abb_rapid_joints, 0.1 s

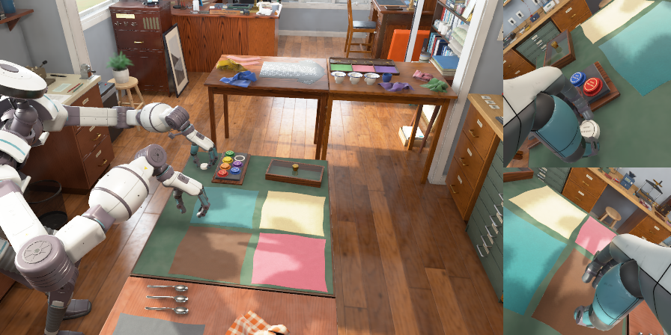R joints 108 62 -67 120 52 -90 72, 724 -294 934, 0 0 -100, 95 -33 0, 43, tips 21 26 154, 30 90 154, 6 90 154. L joints 91 42 -53 107 49 -77 33, 799 139 848, 0 0 -100, -95 32 0, 30, tips 21 -29 153, 30 -78 154, 5 -79 155. Torso joints 325. Base. Camera 741 -1430 1849, 15 82 -55, 98 -18 0
T_ROB_R: MoveAbsJ [107.7,62.0,-67.0,120.4,52.0,-90.4,72.0], vmax, fine, tool0;
T_ROB_R: g_MoveTo 43.3;
T_ROB_R: Set_thumb [21.0,26.3,153.6];
T_ROB_R: Set_index [30.2,90.1,154.5];
T_ROB_R: Set_middle [6.0,90.0,154.4];
T_ROB_L: MoveAbsJ [90.8,42.5,-53.1,106.5,49.4,-77.2,32.9], vmax, fine, tool0;
T_ROB_L: g_MoveTo 29.7;
T_ROB_L: Set_thumb [21.4,-28.5,153.4];
T_ROB_L: Set_index [29.6,-78.1,154.2];
T_ROB_L: Set_middle [5.4,-79.2,154.7];
Set_torso [325.2];
Set_base [0.0,0.0,0.0];

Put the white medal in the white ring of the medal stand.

T_ROB_R: g_MoveTo 43.6;
T_ROB_R: Set_thumb [21.0,26.3,153.7];
T_ROB_R: Set_index [30.2,89.9,154.5];
T_ROB_R: Set_middle [6.0,90.2,154.3];
T_ROB_L: MoveAbsJ [91.3,42.2,-52.9,106.1,49.7,-77.6,32.6], vmax, fine, tool0;
T_ROB_L: g_MoveTo 14.9;
T_ROB_L: Set_thumb [22.2,-40.3,151.4];
T_ROB_L: Set_index [29.3,-71.2,152.3];
T_ROB_L: Set_middle [5.8,-74.6,153.3];
